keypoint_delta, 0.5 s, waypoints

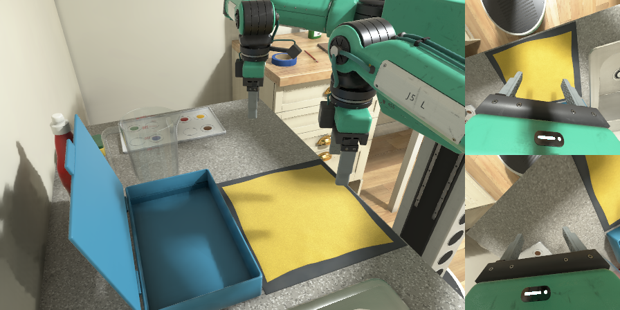R 48 380 773, 0 100 1, -12 1 -99, 83. L 185 358 491, 1 100 0, -12 0 -99, 83. Base. Camera 485, -1 57 82, 100 2 0

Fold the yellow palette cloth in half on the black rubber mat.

R522512416538501461461500539 L490523459459499536535501458 B500500500
